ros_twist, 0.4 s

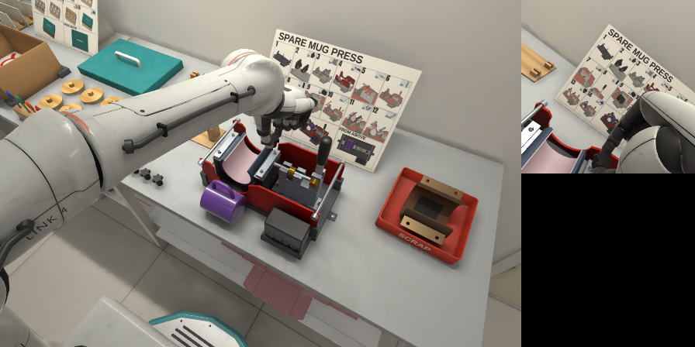R 671 1 183, -1 1 -100, 100 1 -1, 10, tips 21 45 176, 22 88 178, 10 64 89, -14 60 80, -31 59 72. Base. Camera 223 -234 730, 50 31 -81, 51 -86 -2

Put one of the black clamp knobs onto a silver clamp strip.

twist: {linear: {x: 0.006, y: -0.006, z: -0.023}, angular: {x: 0.00, y: 0.00, z: 0.00}}
gripper: {position: 0.000}
thumb: {thumb_x: 0.000, thumb_y: 0.000, thumb_z: 0.000}
index: {index_x: 0.000, index_y: 0.000, index_z: 0.000}
middle: {middle_x: 0.000, middle_y: 0.000, middle_z: 0.000}
ring: {ring_x: 0.000, ring_y: 0.000, ring_z: 0.000}
little: {little_x: 0.000, little_y: 0.000, little_z: 0.000}
cmd_vel: {linear: {x: 0.000, y: 0.000}, angular: {z: 0.000}}
